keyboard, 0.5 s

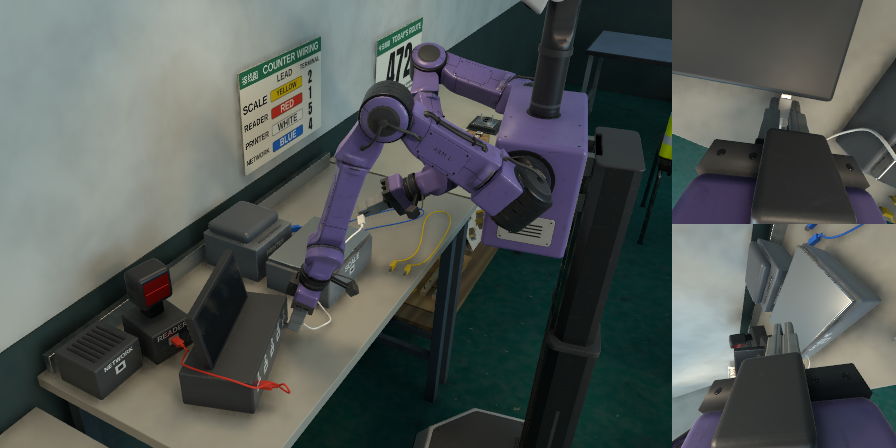R 76 804 1390, -85 51 13, 53 79 30, 3. L -81 944 1131, -32 95 6, 17 0 99, 16. Base. Camera 992, 1 52 85, 100 -1 0

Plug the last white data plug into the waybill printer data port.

R> x3 L> x16
